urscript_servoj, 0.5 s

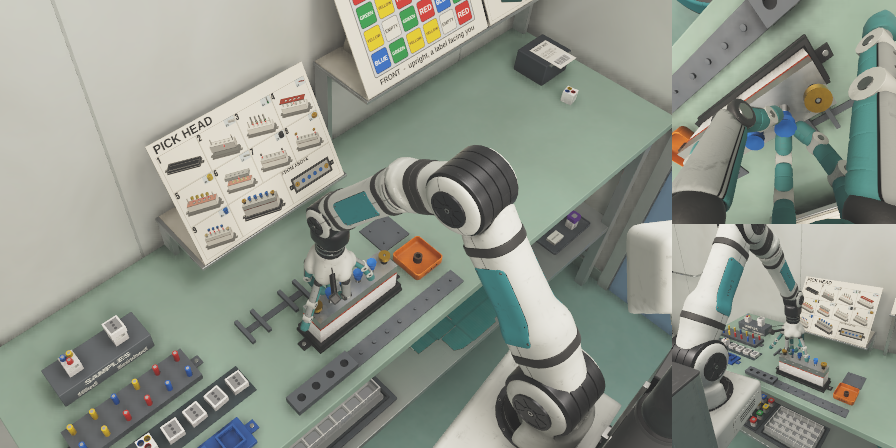R joints 5 31 111 0 39 3, 555 -40 136, 0 0 -100, 99 -14 0, 15, tips 0 -15 146, 98 -32 141, 10 13 147, -9 12 146, -89 -29 145. Torso joints 791. Camera -5 597 1409, 41 -48 -78, -76 -65 0
servoj([0.0847, 0.5370, 1.9346, 0.0049, 0.6722, 0.0489])
rq_move(231)
set_thumb([0.000, -0.015, 0.146])
set_index([0.098, -0.032, 0.141])
set_middle([0.010, 0.013, 0.147])
set_ring([-0.009, 0.012, 0.146])
set_little([-0.089, -0.029, 0.145])
set_torso([0.791])

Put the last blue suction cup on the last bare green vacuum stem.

servoj([0.0859, 0.5580, 1.9333, 0.0050, 0.6524, 0.0476])
rq_move(255)
set_thumb([-0.001, 0.001, 0.137])
set_index([0.099, -0.032, 0.141])
set_middle([0.001, 0.001, 0.138])
set_ring([0.000, 0.000, 0.137])
set_little([-0.088, -0.029, 0.146])
